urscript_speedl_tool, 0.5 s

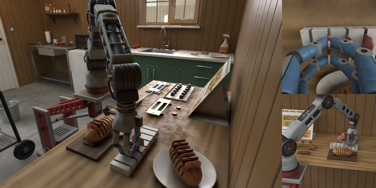R -43 388 470, 0 100 0, 45 0 89, 0, tips 18 -7 147, 18 9 146, -18 8 146, -18 -8 146. Camera 446, 0 37 93, 100 -1 0

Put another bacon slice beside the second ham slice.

speedl(in_tool([0.000, 0.000, -0.024, 0.00, 0.00, 0.00]), a=5)
rq_move(255)
set_thumb([0.000, 0.000, 0.000])
set_index([0.000, 0.000, 0.000])
set_middle([0.000, 0.000, 0.000])
set_ring([0.000, 0.000, 0.000])
